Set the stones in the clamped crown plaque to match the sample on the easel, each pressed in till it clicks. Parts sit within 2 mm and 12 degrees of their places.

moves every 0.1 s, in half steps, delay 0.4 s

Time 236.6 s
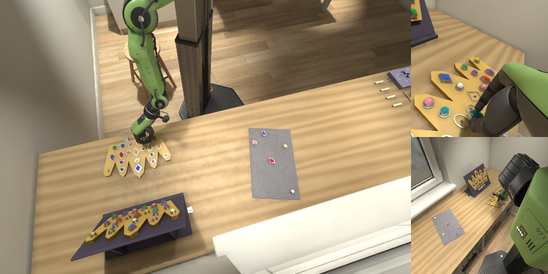C565 R433707339504597476408495462005t516533624i515561625m506544568r490542560e452596389

R505520494498506497500
R503516500
R501512502499504498500
R498508501499504498500
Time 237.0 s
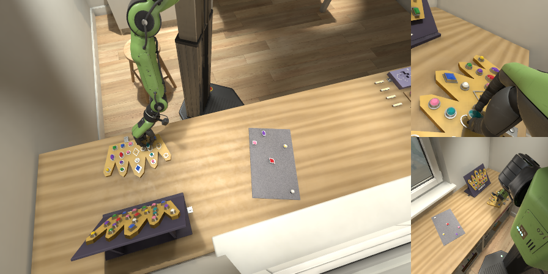C565 R434711336508596474407498464005t516533624i515561625m506544568r490542560e455600389

R500506500
R499506498
R498506501
hold
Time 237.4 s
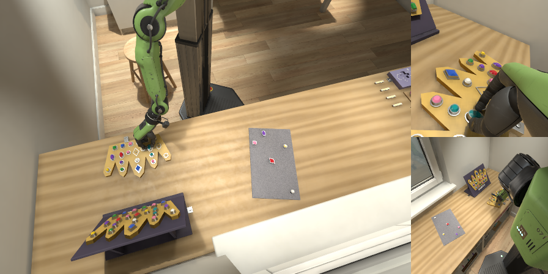C565 R434714336508596473406499466005t516533624i515561625m506544568r490542560e457603390

hold
hold
R499490498500498500500t499502500i500498500
R500476497501494504500t500501500i500501500
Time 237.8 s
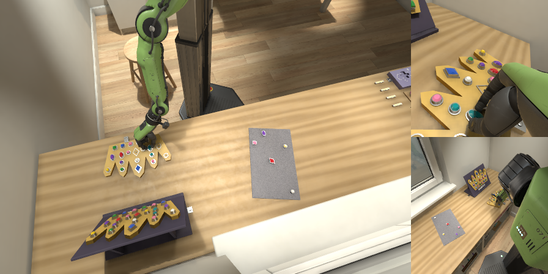C565 R434714336508596473406499466005t516532624i516561625m506544568r490542560e458604390

R517464490501492512500t500498500i500502500
R544464486499490516500t500496500i499505500m500500502r500499502
R574472483496494515500t500496500r500499504
R595482485492502513500t500496500i500504500m500500502r500499504
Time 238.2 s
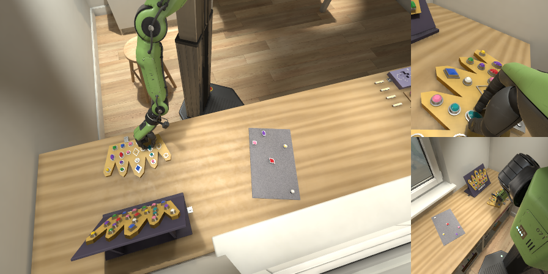C565 R434712335508596474406498465004t516533624i516560625m506544568r490542560e456602389

R611494486490506507500t500496500i500504500m500500502r500500503
R616502490491510501500m500500502r500500502
R615508498492512499500m500500502
R612508501494514499500i500501500m500500502
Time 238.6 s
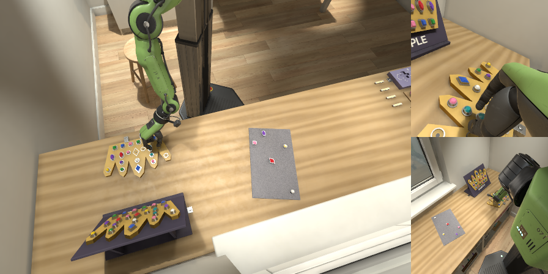C565 R447706332498596471408487462011t516529624i515565625m507544570r490540564e456599386

R611506503496514498500m500500502
R610504505498516497500t500499500
R607504504498516497500m500500501
R607504504499518496500
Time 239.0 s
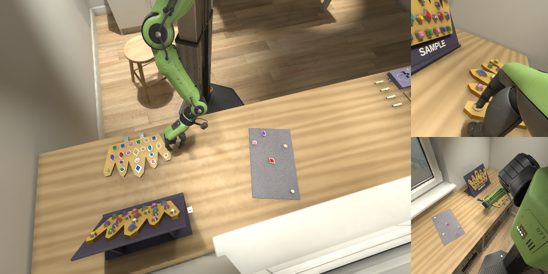C565 R471707331495594466406484471015t515526624i515568625m507544572r490540566e465608385

R609502507501518494500
R611502511504518495500
R611500513504518495500
R608500516505520494500
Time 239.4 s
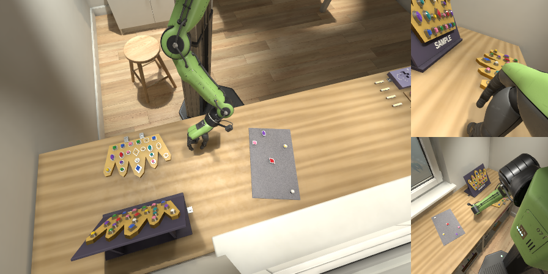C565 R497708332493594466402487484016t515525624i515568625m507544574r490540566e479618385

R606500520505520494500
R605500523507518493500
R605500525507518493500
R605502525507520493500
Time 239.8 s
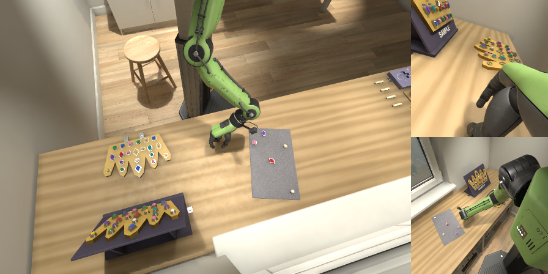C565 R517708335493595470400491496016t515525624i515568625m507544574r490540566e497626386

R599502527507520493500
R587504528506516495500
R565506525505512496500
R545506517503510498500
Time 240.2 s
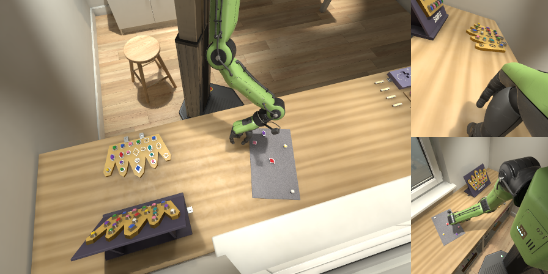C565 R539708340494597475401496510016t515525624i515568625m507544574r490540566e516629387

R524504510
hold
hold
hold
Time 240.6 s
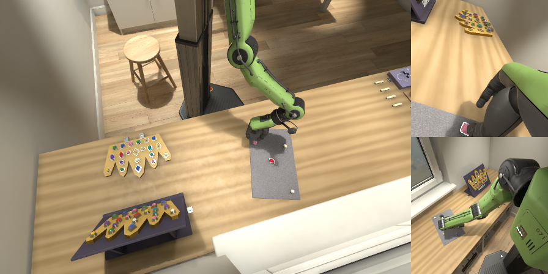C565 R554709345494598480402498520016t515525624i515568625m507544574r490540566e532628388

hold
R500502500500500500500
hold
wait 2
R497514490502498499500
